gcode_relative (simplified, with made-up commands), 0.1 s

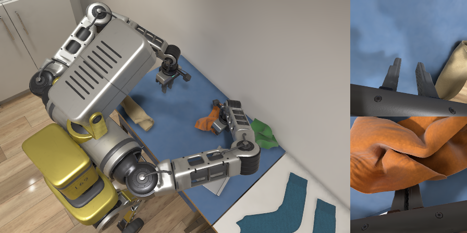R 514 -234 814, 1 0 -100, 99 -11 1, 3. L 461 60 913, 0 0 -100, -100 0 0, 28. Base. Camera -84 -361 1789, 45 28 -85, 67 -73 11

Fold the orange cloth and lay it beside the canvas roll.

T1 G91 G1 X0.0 Y0.0 Z0.0 A0.0 B0.0 C0.0 S0.0
